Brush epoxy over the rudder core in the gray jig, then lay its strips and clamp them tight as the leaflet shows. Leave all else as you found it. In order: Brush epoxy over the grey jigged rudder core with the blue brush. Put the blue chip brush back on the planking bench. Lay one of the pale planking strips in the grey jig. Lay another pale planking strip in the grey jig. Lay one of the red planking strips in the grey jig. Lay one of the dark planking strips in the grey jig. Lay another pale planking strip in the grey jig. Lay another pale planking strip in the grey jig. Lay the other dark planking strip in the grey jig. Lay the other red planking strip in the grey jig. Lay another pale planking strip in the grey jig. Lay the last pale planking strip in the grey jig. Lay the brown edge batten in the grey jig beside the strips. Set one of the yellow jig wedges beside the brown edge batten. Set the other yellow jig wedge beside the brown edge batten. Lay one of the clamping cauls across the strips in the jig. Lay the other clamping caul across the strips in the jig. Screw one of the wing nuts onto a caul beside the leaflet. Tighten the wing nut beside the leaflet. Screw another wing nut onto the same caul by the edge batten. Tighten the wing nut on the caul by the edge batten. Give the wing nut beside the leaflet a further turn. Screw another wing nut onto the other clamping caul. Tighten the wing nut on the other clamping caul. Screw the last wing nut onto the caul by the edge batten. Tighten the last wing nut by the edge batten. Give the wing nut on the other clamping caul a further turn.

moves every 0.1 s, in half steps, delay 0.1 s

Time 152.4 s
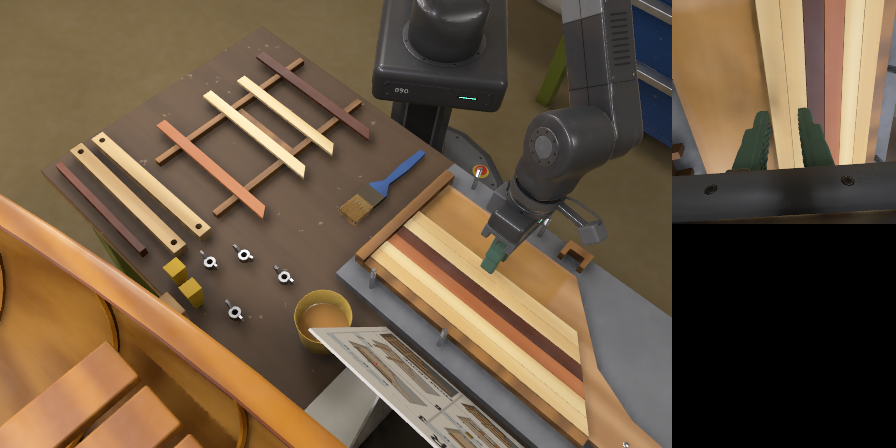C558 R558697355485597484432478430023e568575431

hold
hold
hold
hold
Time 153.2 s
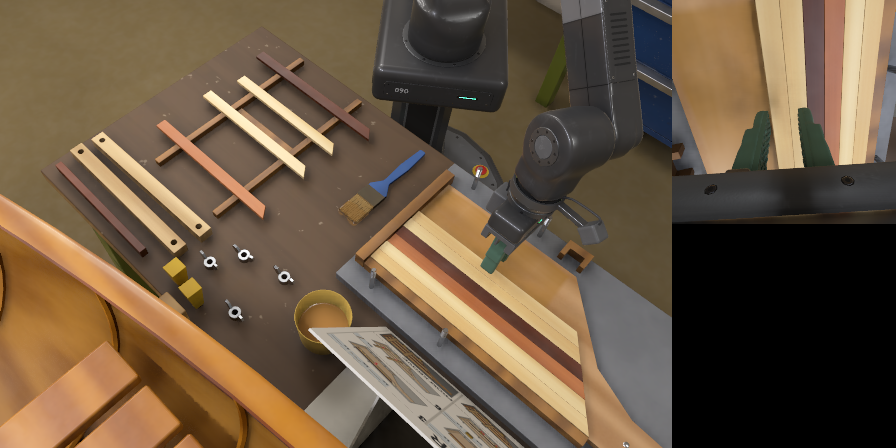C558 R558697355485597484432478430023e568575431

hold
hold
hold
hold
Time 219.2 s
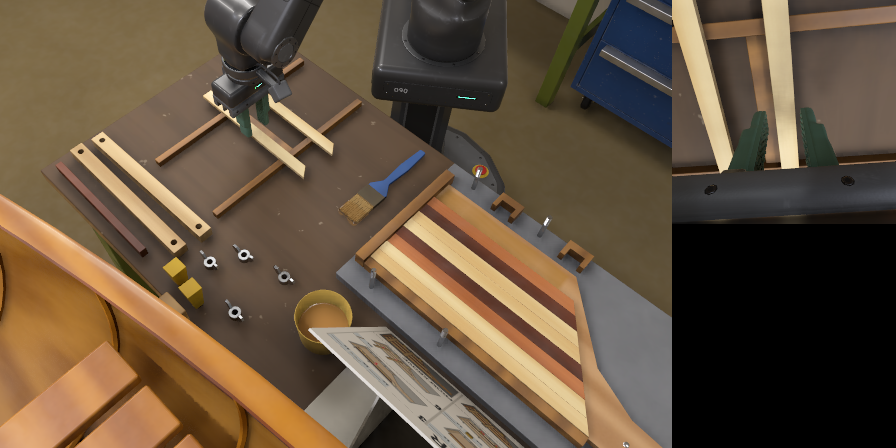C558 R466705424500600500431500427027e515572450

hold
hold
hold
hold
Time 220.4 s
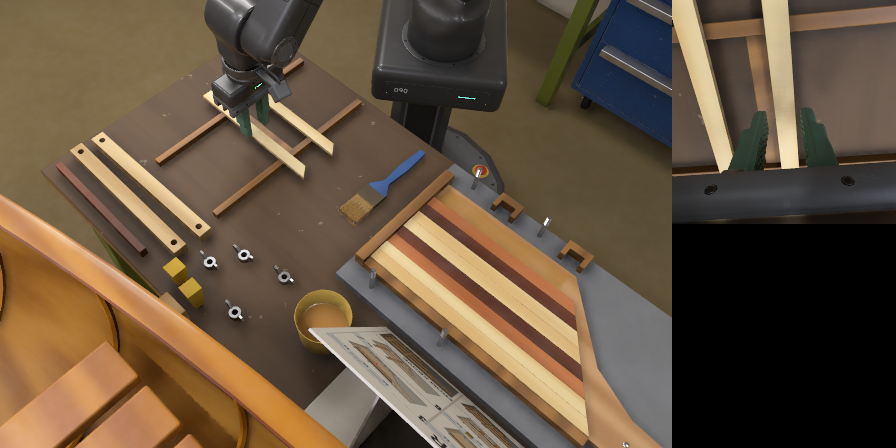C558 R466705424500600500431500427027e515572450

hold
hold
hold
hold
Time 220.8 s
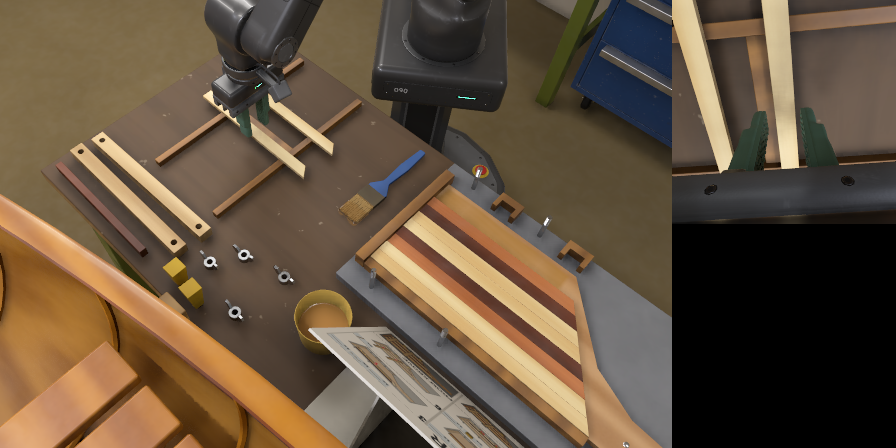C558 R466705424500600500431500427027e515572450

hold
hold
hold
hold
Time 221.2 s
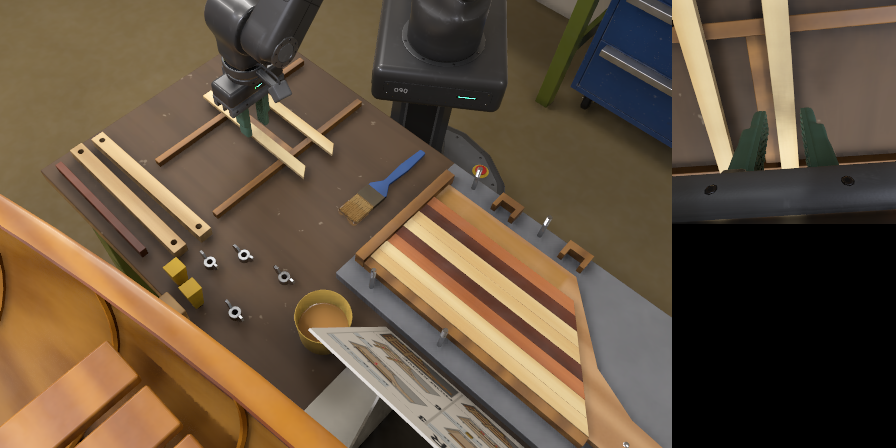C558 R466705424500600500431500427027e515572450

hold
hold
hold
hold
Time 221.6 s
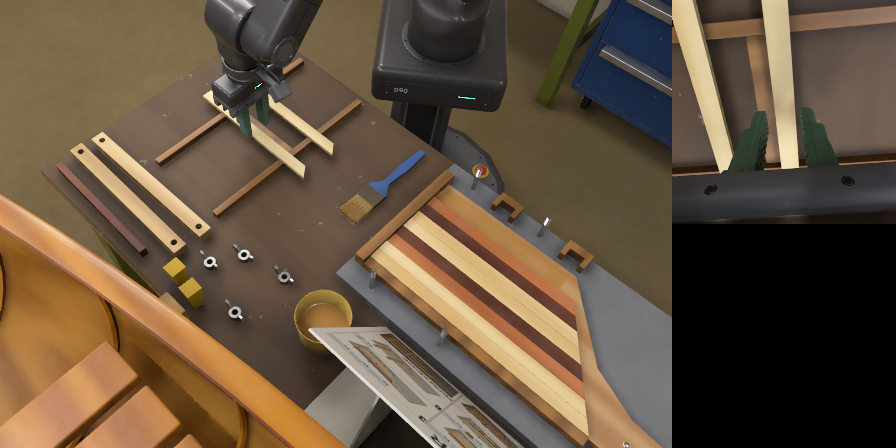C558 R466705424500600500431500427027e515572450

hold
hold
hold
hold
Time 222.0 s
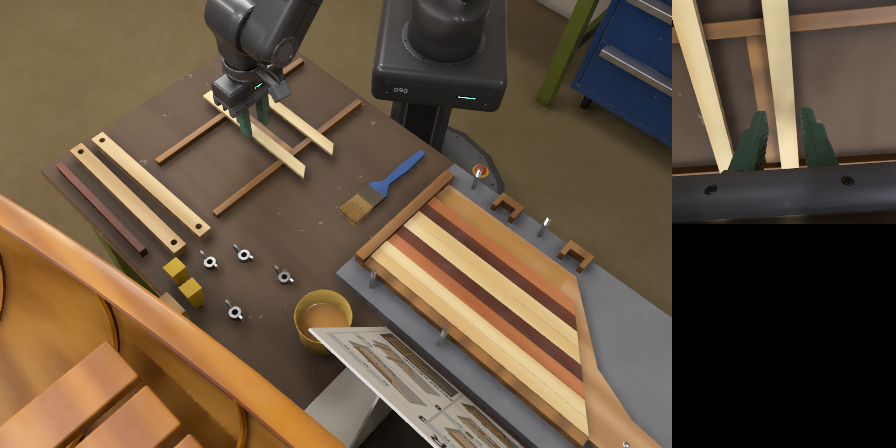C558 R466705424500600500431500427027e515572450

hold
hold
hold
hold
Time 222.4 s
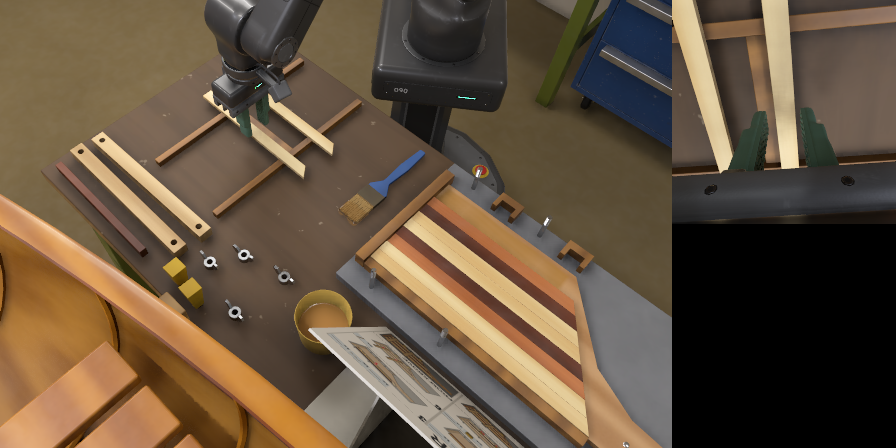C558 R466705424500600500431500427027e515572450

hold
hold
hold
hold
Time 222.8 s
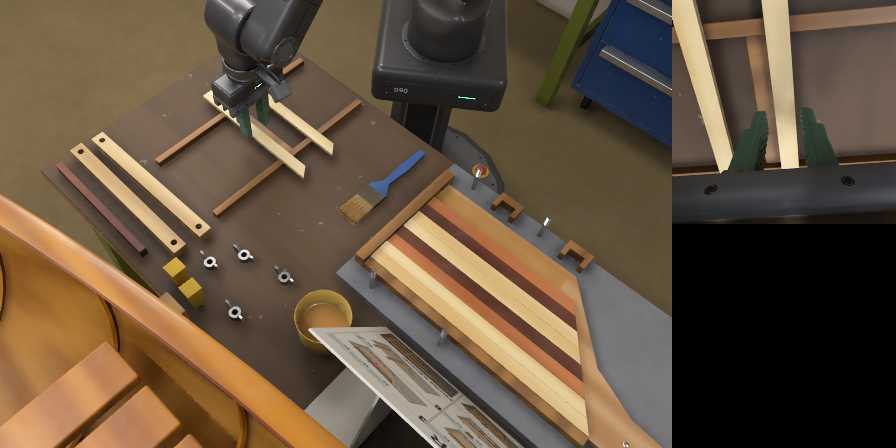C558 R466705424500600500431500427027e515572450

hold
hold
hold
hold
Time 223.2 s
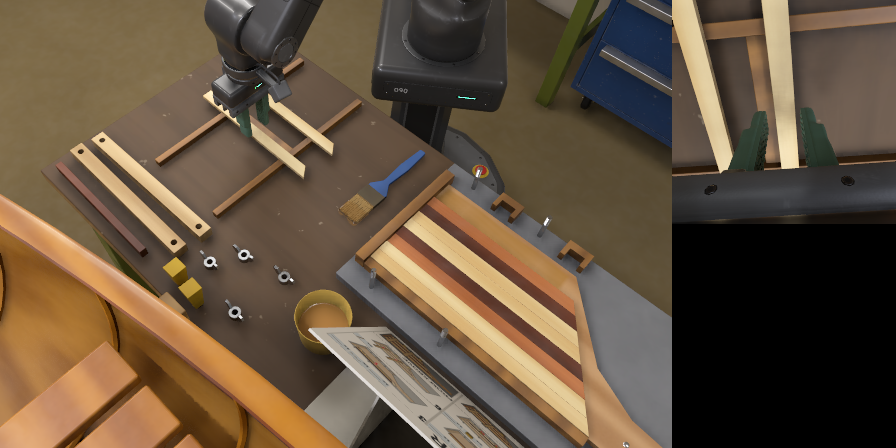C558 R466705424500600500431500427027e515572450

hold
hold
hold
hold
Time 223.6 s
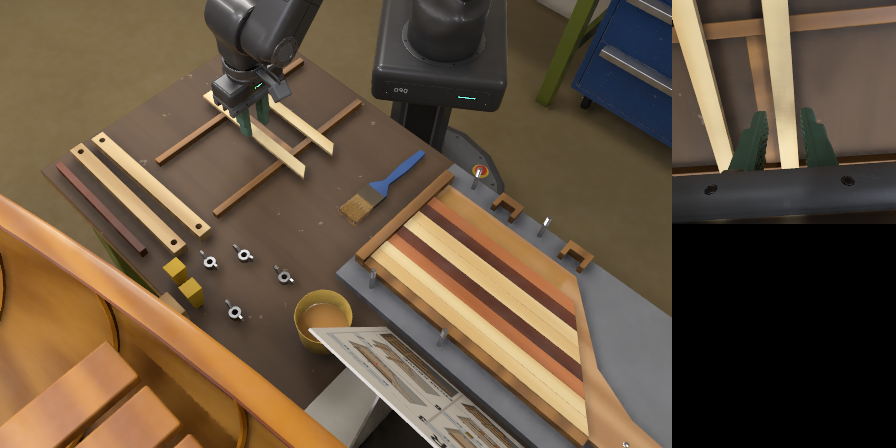C558 R466705424500600500431500427027e515572450

hold
hold
hold
hold
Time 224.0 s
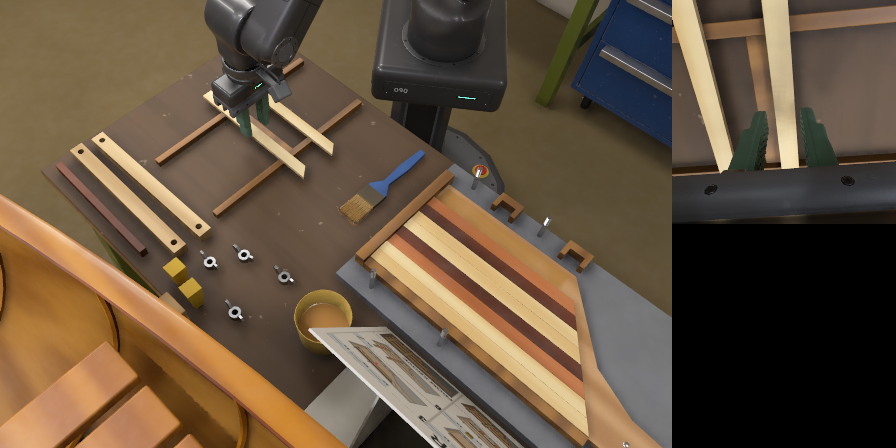C558 R466705424500600500431500427027e515572450

hold
R502500499
R500508500
R500516500
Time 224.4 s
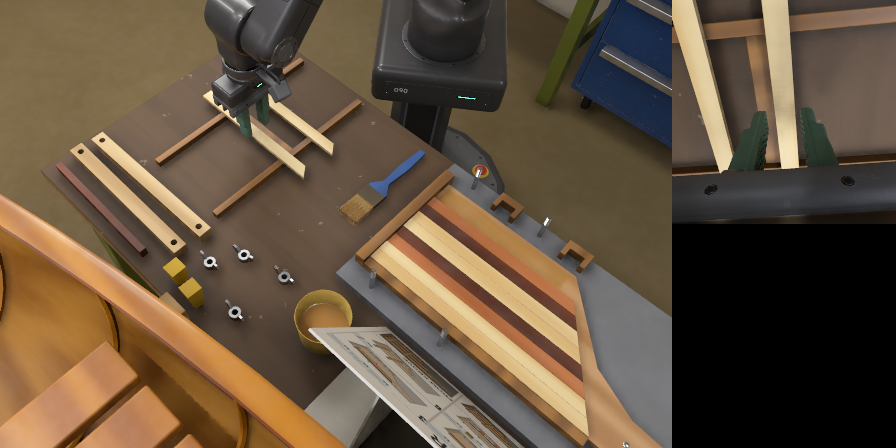C558 R466705424500600500431500427027e515572450

R501516502
R502514501
hold
hold
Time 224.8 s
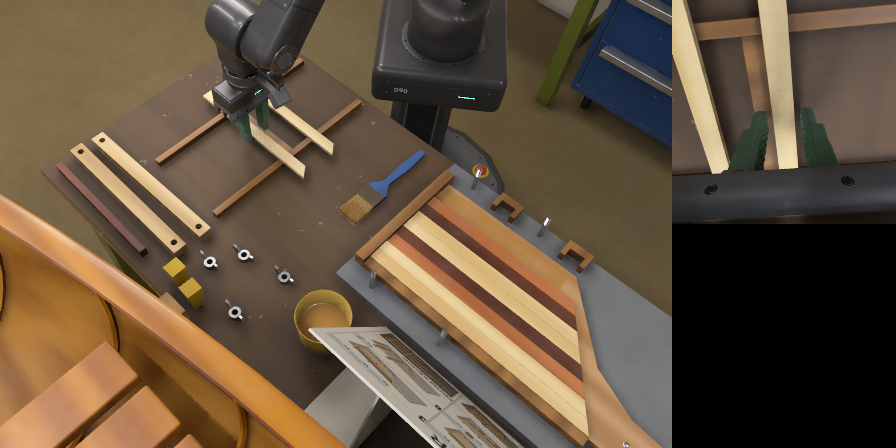C558 R466708424500600500431500427027e513574448

hold
R502498501500500500472
hold
hold
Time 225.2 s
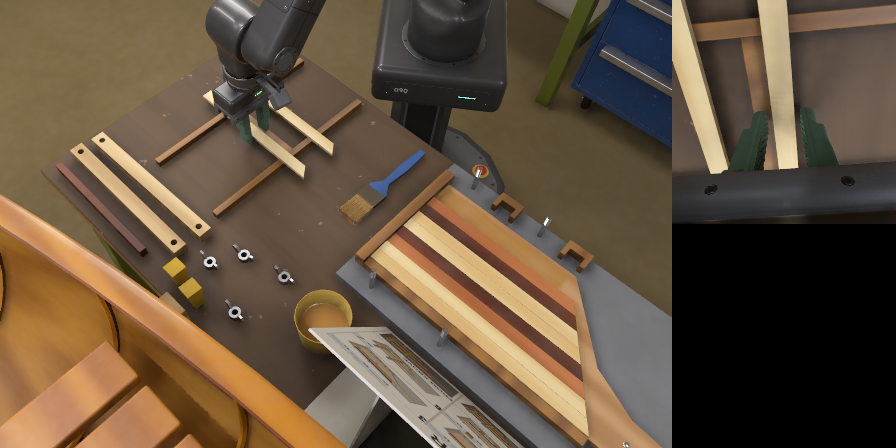C558 R466708424501600500431501427027e513574448

hold
hold
hold
hold
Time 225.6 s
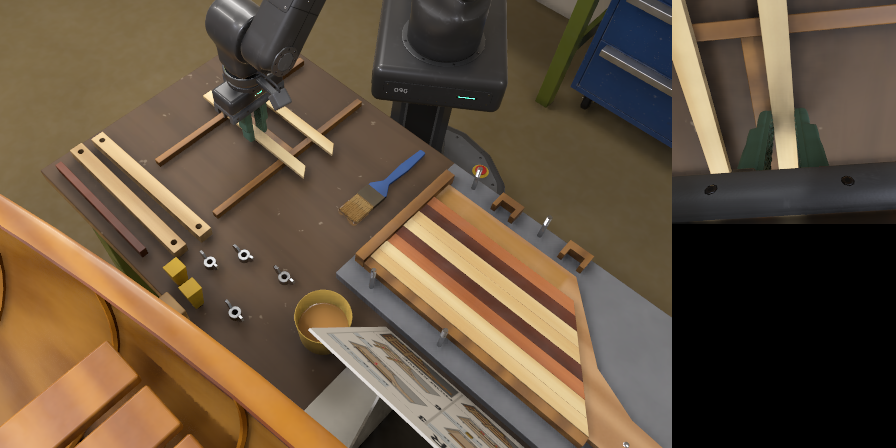C558 R466708424501600500431501427017e513574448

hold
hold
hold
hold
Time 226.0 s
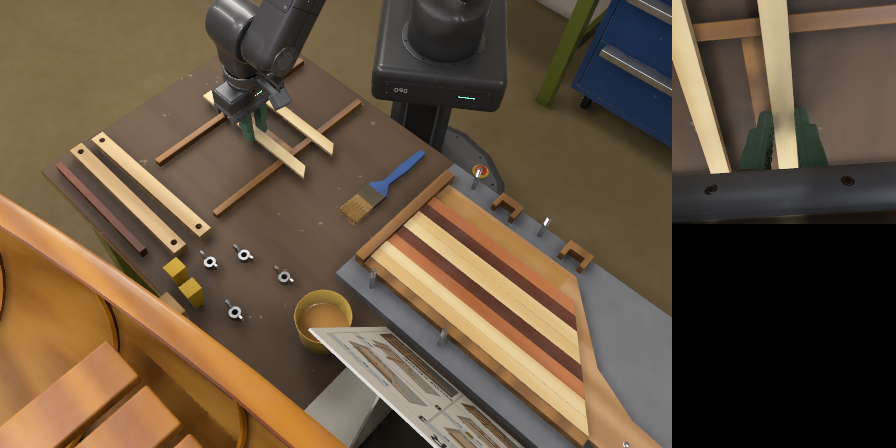C558 R466708424501600500431501427017e513574448

hold
hold
hold
hold
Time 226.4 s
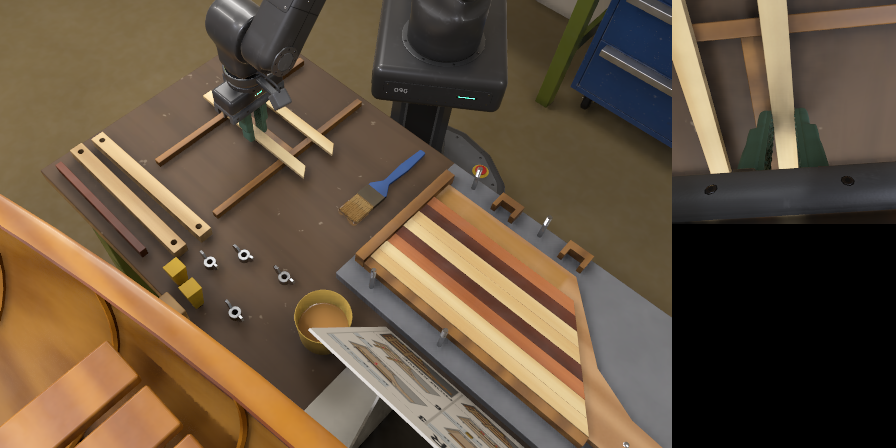C558 R466708424501600500431501427017e513574448

hold
hold
hold
hold
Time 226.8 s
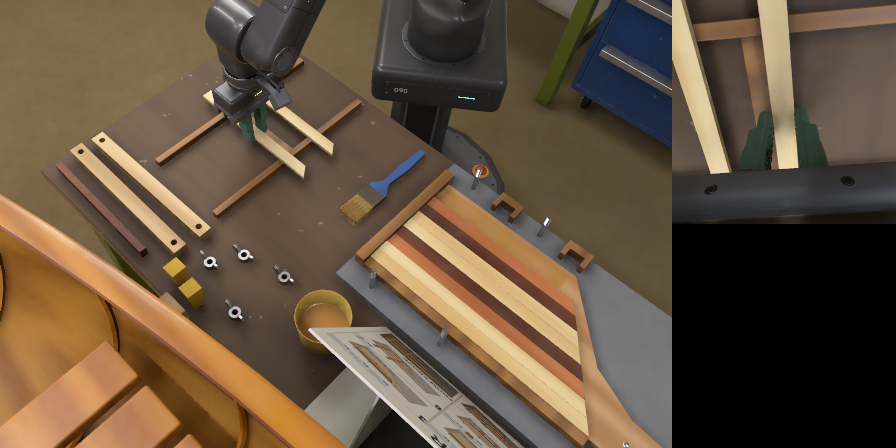C558 R466708424501600500431501427017e513574448

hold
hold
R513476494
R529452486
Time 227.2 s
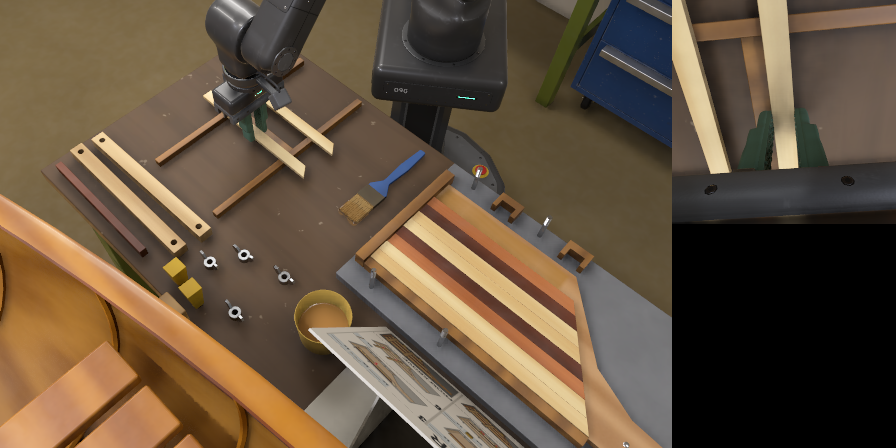C558 R466708424501600500431501427017e513574448

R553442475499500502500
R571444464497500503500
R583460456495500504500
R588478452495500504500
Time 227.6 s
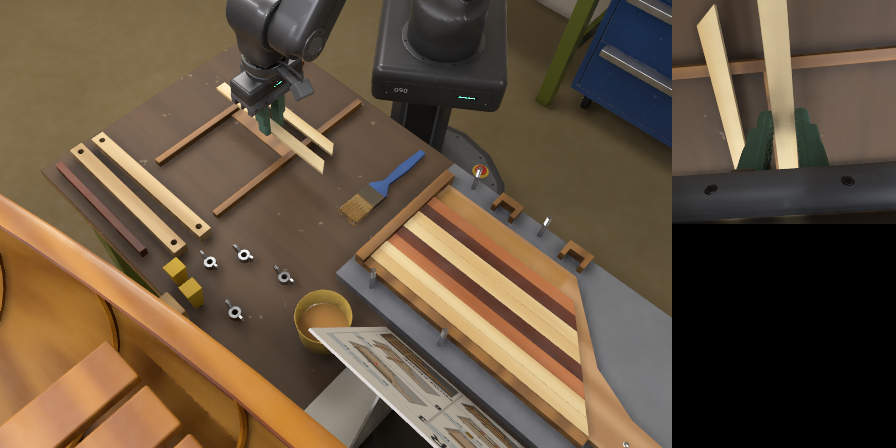C558 R478696417498600499431498427018e529566454

R592492449495500504500
R593498447495500504500
R596500448495500504500
R594500449495500504500
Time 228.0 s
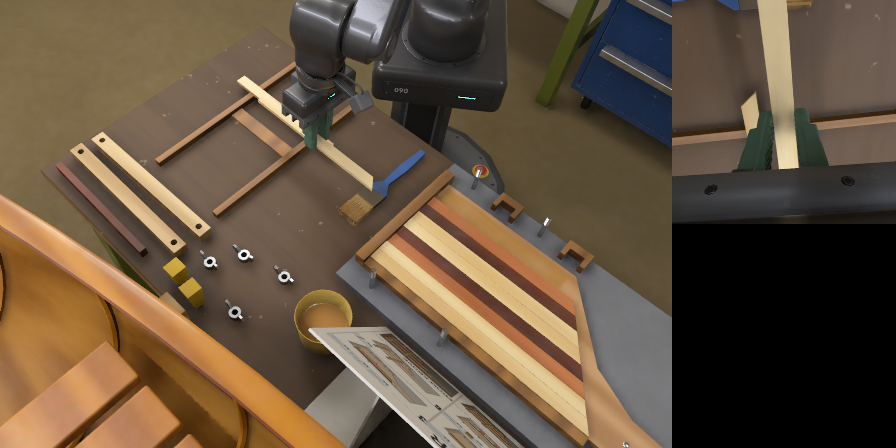C558 R498695406495600495431493428017e540564453

R594498449493500504500
R594498449493500504500
R594500449495500504500
R593500447494500502500
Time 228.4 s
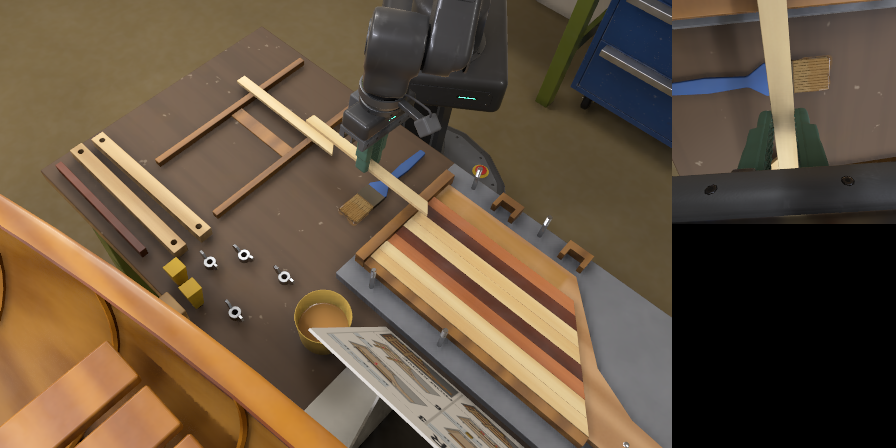C558 R518694395491599491432487428017e549564451

R593500447494500502500
R594500449495500504500
R592500449495500504500
R591500448495498504500
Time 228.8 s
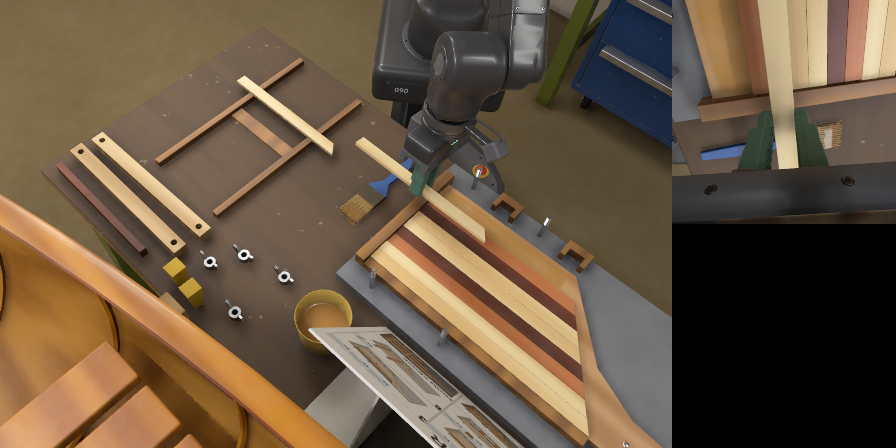C558 R539694384488598488432483429017e559565447

R593500447495498504500
R592502449495500504500
R583510456
R572516461496500501500
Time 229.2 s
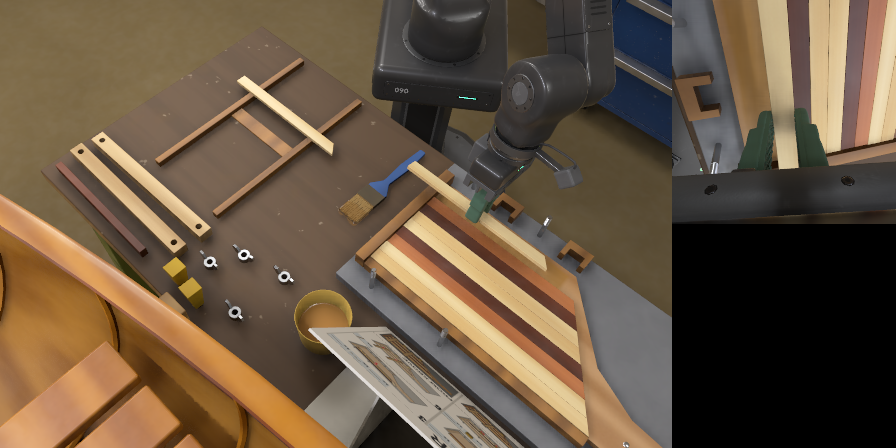C558 R559695372484598485433478429017e568569441

R549520474
R525520487
R509512495
hold
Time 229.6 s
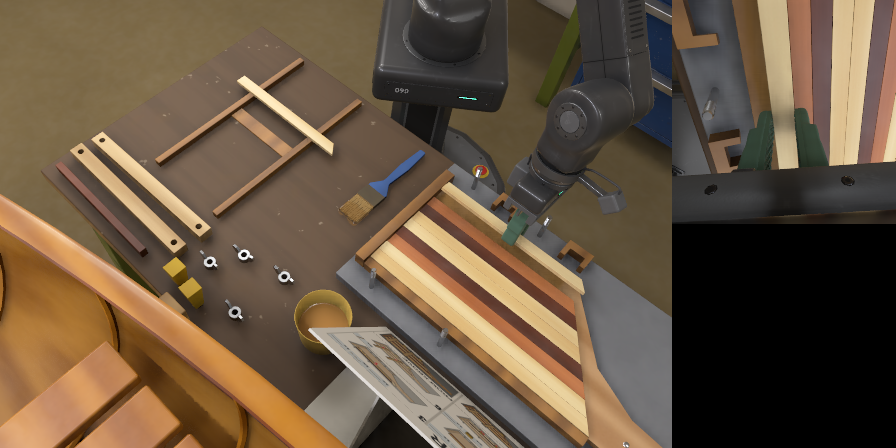C558 R568699367484597484433477429017e573572436

hold
hold
hold
hold
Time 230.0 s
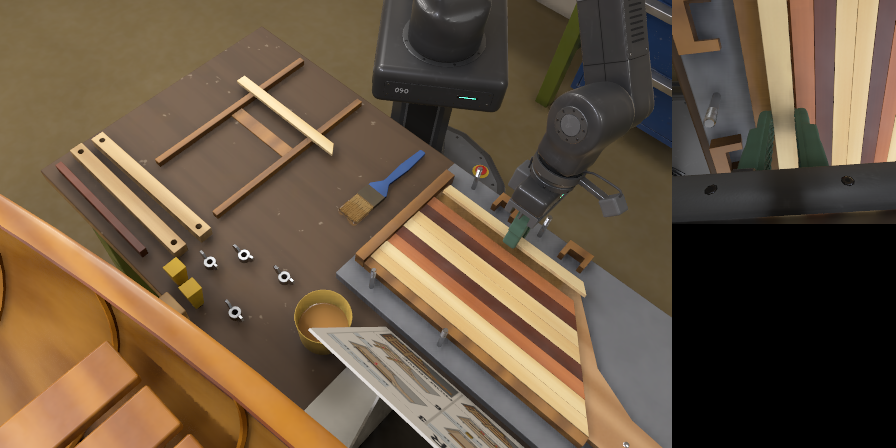C558 R568699367484597483433477429017e573572436

R497498503
hold
R496498501
hold
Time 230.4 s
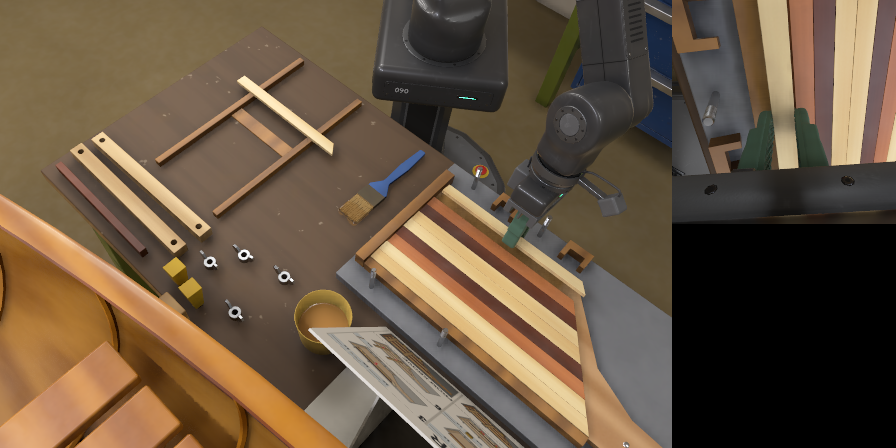C558 R568699367484597483433477429017e573572436

hold
hold
hold
hold
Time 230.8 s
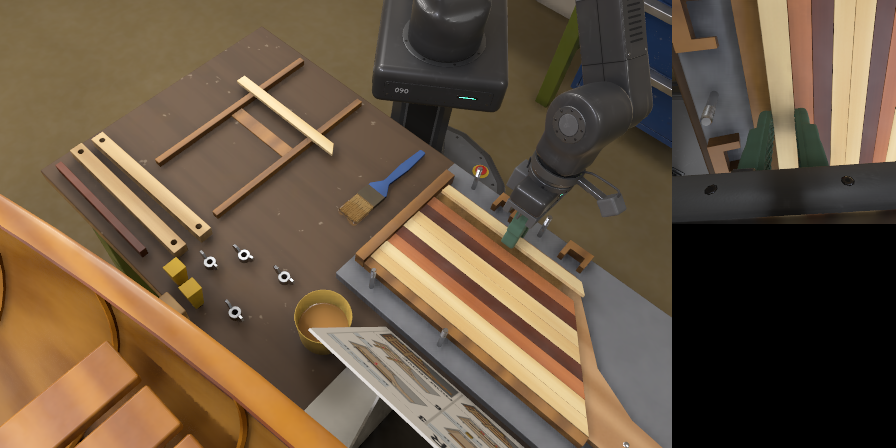C558 R568699367484597483433477429017e573572436

hold
hold
hold
hold
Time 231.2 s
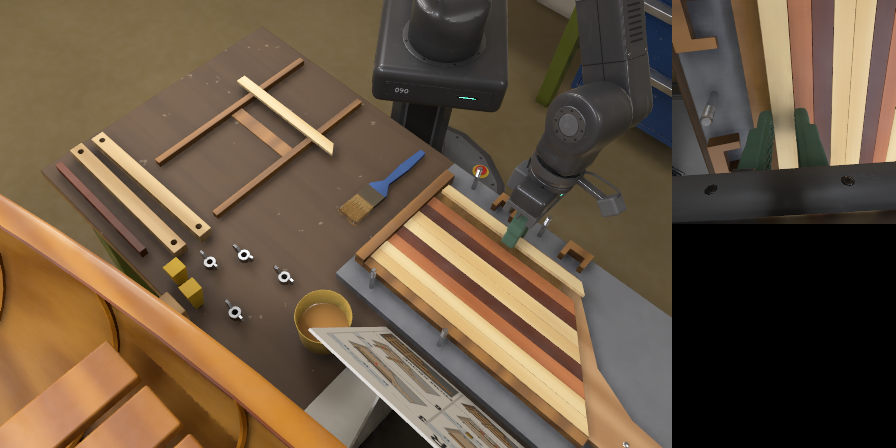C558 R568699367484597483433477429017e573572436

hold
hold
hold
hold
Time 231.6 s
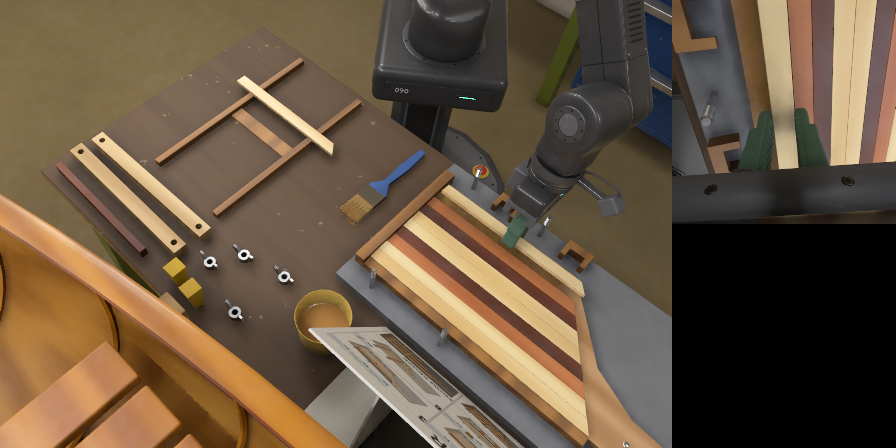C558 R568699367484597483433477429017e573572436

hold
hold
hold
hold
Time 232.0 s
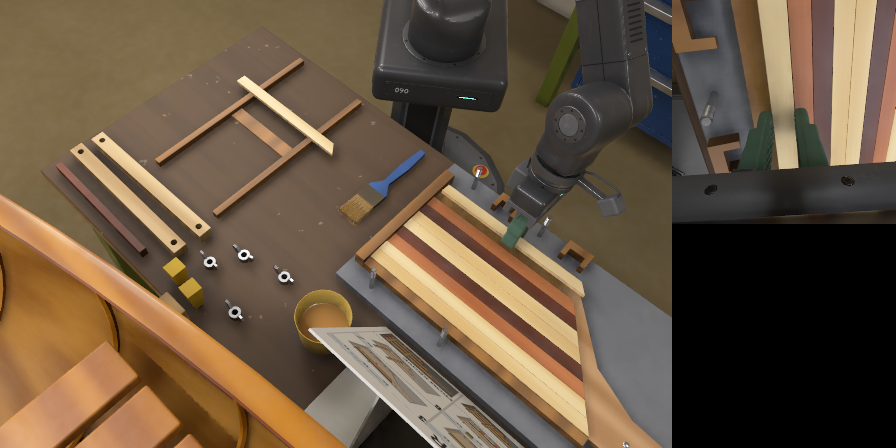C558 R568699367484597483433477429017e573572436

hold
hold
hold
hold
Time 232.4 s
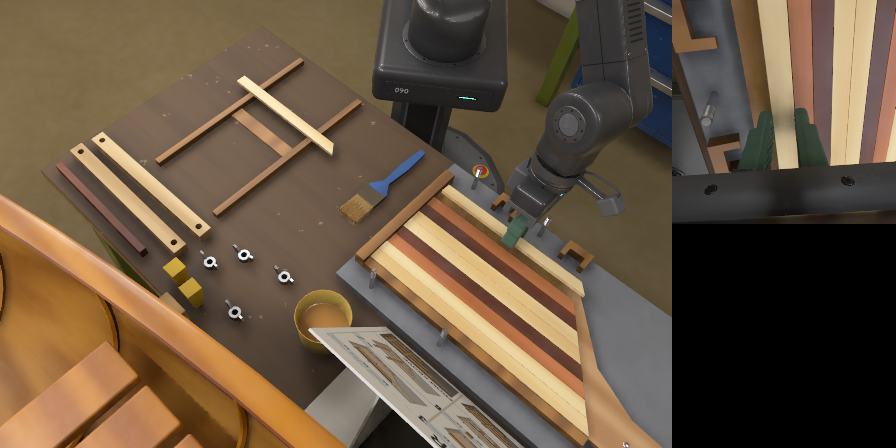C558 R568699367484597483433477429017e573572436

hold
hold
hold
hold
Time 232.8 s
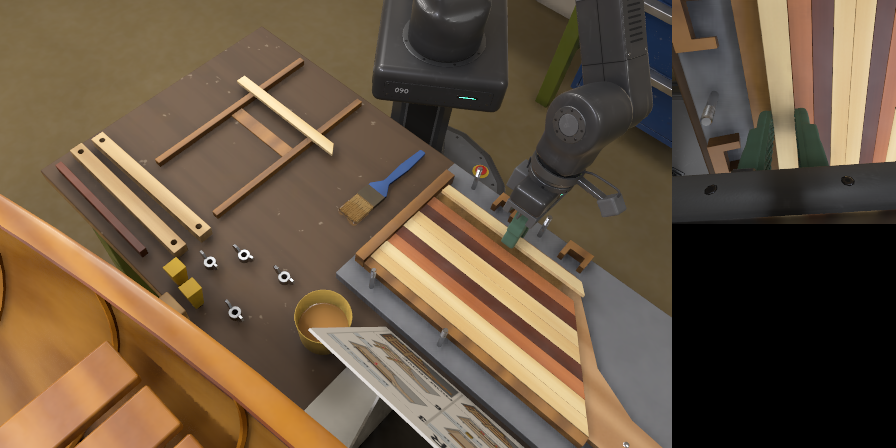C558 R568699367484597483433477429017e573572436

hold
hold
hold
hold
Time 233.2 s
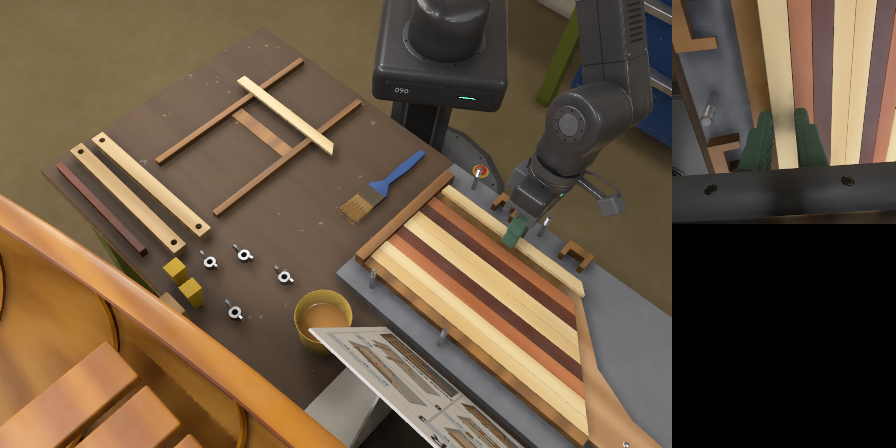C558 R568699367484597483433477429017e573572436

hold
hold
hold
hold
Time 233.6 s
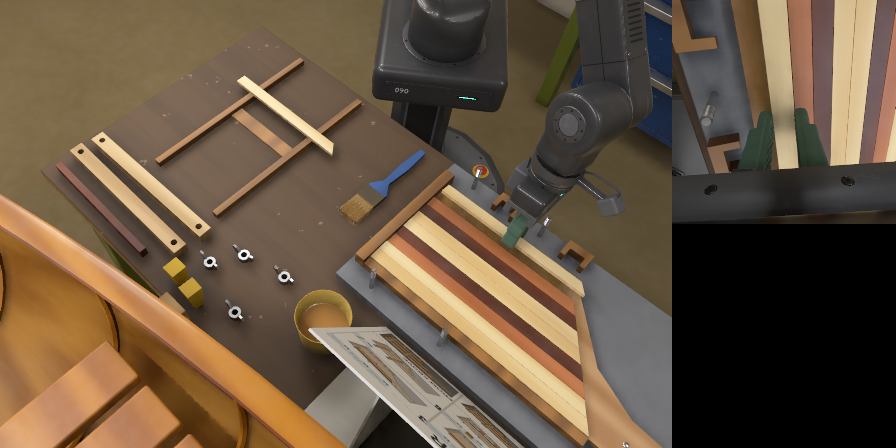C558 R568699367484597483433477429017e573572436

hold
hold
hold
hold
